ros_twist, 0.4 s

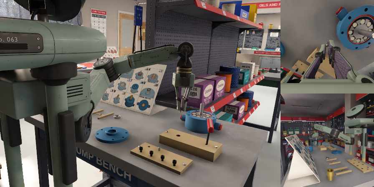R 695 -147 119, -1 0 -100, 67 -74 0, 7. Base. Camera -161 -561 399, 78 58 -24, 61 -79 3

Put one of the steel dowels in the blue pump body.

twist: {linear: {x: 0.159, y: -0.005, z: -0.002}, angular: {x: 0.00, y: 0.00, z: 0.00}}
gripper: {position: 0.008}
cmd_vel: {linear: {x: 0.000, y: 0.000}, angular: {z: 0.000}}
